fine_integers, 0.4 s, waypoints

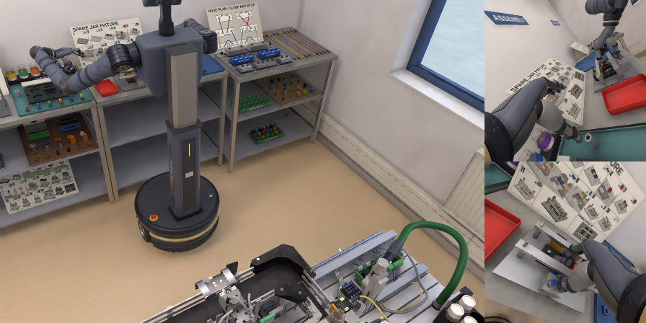R 457 21 69, 4 2 -100, 100 -2 4, 27, tips 15 26 124, 23 67 126, 7 67 125, -10 41 60, -22 40 54. L 581 328 143, 15 -48 -86, -25 83 -50, 96, tips 15 12 123, 21 -106 124, 4 -106 125, -13 -107 122, -28 -104 102. Base. Camera -1597 701 1247, 61 -45 -65, -53 -84 8
45718,2125,6908,22376,21848,613,2655,1469,2568,12403,2341,6705,12565,662,6739,12521,-973,4133,6008,-2185,4038,5412,58129,32824,14283,-4396,29270,-7897,9600,1504,1198,12309,2110,-10566,12423,400,-10620,12530,-1254,-10690,12154,-2814,-10437,10222,0,0,0

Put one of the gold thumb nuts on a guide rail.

45637,2139,7526,22377,21848,612,2647,1477,2612,12403,2339,6737,12565,660,6771,12520,-974,4133,6408,-2149,3966,5796,58131,32837,14269,-4398,29270,-7895,9600,1503,1198,12309,2112,-10566,12423,400,-10620,12530,-1256,-10691,12154,-2816,-10436,10223,0,0,-4
